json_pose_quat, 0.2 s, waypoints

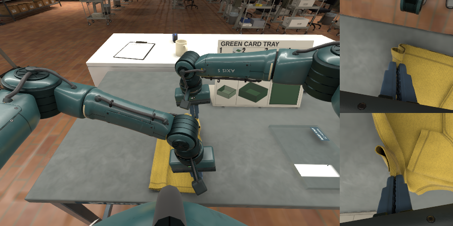R 523 -96 93, 3 -21 -98, 9 98 -20, 2. L 312 -84 42, -2 -27 -96, 9 96 -27, 4. Base. Head 0 43. Camera 112 0 493, 73 0 -69, 0 -100 0
{"right": {"position": [0.523, -0.096, 0.093], "rotation": [0.022, 0.041, 0.994, -0.103], "gripper": 0.002}, "left": {"position": [0.312, -0.084, 0.042], "rotation": [0.006, -0.044, -0.990, 0.136], "gripper": 0.004}, "base": [0.000, 0.000, 0.000], "head": [-0.002, 0.759]}

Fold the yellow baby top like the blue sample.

{"right": {"position": [0.526, -0.065, 0.089], "rotation": [0.027, 0.041, 0.991, -0.124], "gripper": 0.000}, "left": {"position": [0.313, -0.077, 0.039], "rotation": [0.009, -0.044, -0.985, 0.166], "gripper": 0.001}}
